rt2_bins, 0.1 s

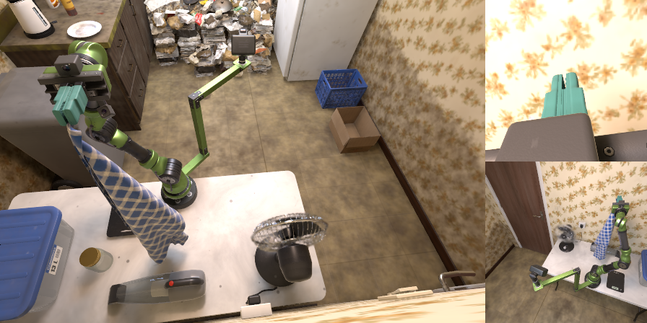R 163 -183 1546, 80 -58 18, -59 -80 8, 2. Camera 534 -223 1819, -32 44 -84, 78 62 3

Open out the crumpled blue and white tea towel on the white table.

0 128 128 129 127 126 136 243
